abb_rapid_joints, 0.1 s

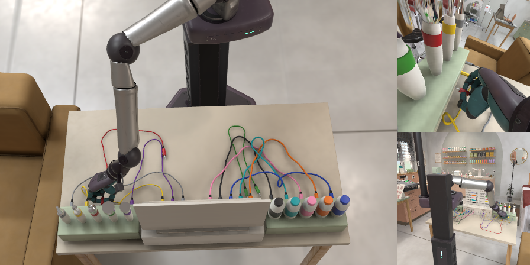R joints 68 100 41 59 45 -41 -34, 489 -504 829, 36 -8 -93, -20 -98 0, 0, tips 18 36 105, 19 56 107, 7 45 63, -10 43 56, -22 41 51. Torso joints 918. Base. Camera 1149 -286 2581, -44 8 -90, 22 98 -1
MoveAbsJ [68.0,99.9,40.7,59.2,45.1,-41.2,-33.7], vmax, fine, tool0;
g_MoveTo 0.0;
Set_thumb [17.9,35.5,105.4];
Set_index [19.1,55.5,107.4];
Set_middle [6.7,44.7,63.2];
Set_ring [-10.1,43.3,55.8];
Set_little [-21.6,41.3,51.1];
Set_torso [917.8];
Set_base [0.0,0.0,0.0];

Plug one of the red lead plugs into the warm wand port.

MoveAbsJ [69.0,99.4,40.2,61.1,44.1,-41.6,-32.5], vmax, fine, tool0;
Set_thumb [21.1,51.4,95.5];
Set_index [21.7,40.8,97.7];
Set_middle [6.8,44.4,63.6];
Set_ring [-10.2,43.6,55.5];
Set_little [-20.9,41.3,51.3];
Set_base [-0.1,0.1,0.0];
